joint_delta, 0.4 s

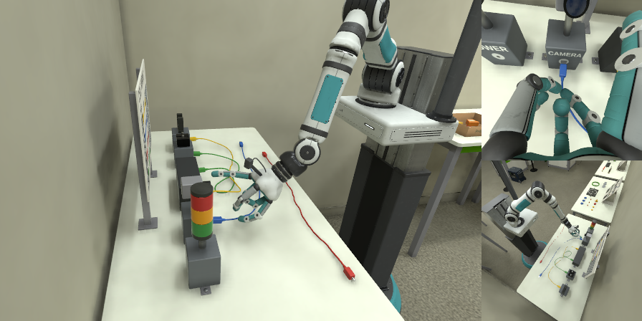R joints -35 49 107 60 -30 108, 653 276 81, 73 -3 -68, -53 -66 -54, 10, tips 0 -14 140, 111 -36 130, 3 4 144, 12 -17 93, -31 -10 147. Torso joints 795. Base. Camera 838 958 597, -23 -86 -46, -97 24 5

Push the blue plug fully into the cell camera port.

R517488510471534564501t500500500i500500500m500500501r500500501l500500500 B500500500
